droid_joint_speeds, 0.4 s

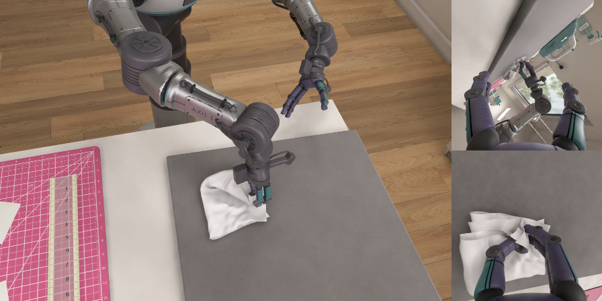R joints 94 39 79 42 -88 -75 39, 479 -349 885, 21 -11 -97, 79 -57 23, 0, tips 0 -7 96, 8 2 97, -8 3 97. L joints 73 1 103 47 132 34 -23, 466 -133 921, 23 -93 -29, 74 -3 67, 83, tips 0 50 95, 8 -49 96, -8 -49 96. Torso joints 271. Camera 583 -679 1510, -28 51 -82, 85 52 3

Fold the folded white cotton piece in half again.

[0.00, -0.03, 0.00, -0.07, 0.01, -0.01, -0.04, 1.00, 0.000, -0.021, 0.005, 0.000, 0.022, 0.004, 0.000, 0.022, 0.005, 0.00, 0.00, 0.00, 0.00, 0.00, 0.00, 0.00, 0.00, 0.000, 0.000, 0.000, 0.000, 0.000, 0.000, 0.000, 0.000, 0.000, 0.000]
